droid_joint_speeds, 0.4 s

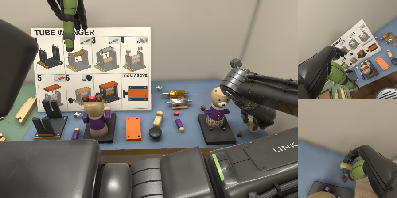R joints -4 110 -11 115 62 -78 136, 385 -554 54, 28 -4 -96, -13 -99 0, 15, tips 15 33 124, 24 62 125, 6 64 125, -10 41 57, -21 40 52. L joints 137 7 -78 89 100 -103 85, 355 -63 361, 0 0 -100, -100 0 0, 96, tips 15 12 123, 21 -106 124, 4 -106 125, -13 -107 122, -28 -104 102. Torso joints 283. Camera -109 -205 546, 78 -3 -62, -4 -100 0

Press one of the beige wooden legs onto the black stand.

[-0.02, 0.06, 0.11, 0.35, 0.00, -0.10, 0.18, 1.00, 0.000, 0.000, 0.000, 0.000, 0.000, 0.000, 0.000, 0.000, 0.000, 0.000, 0.000, 0.000, 0.000, 0.000, 0.000, 0.00, 0.00, 0.00, 0.00, 0.00, 0.00, 0.00, 0.00, 0.000, 0.000, 0.000, 0.000, 0.000, 0.000, 0.000, 0.000, 0.000, 0.000, 0.000, 0.000, 0.000, 0.000, 0.000, 0.001]
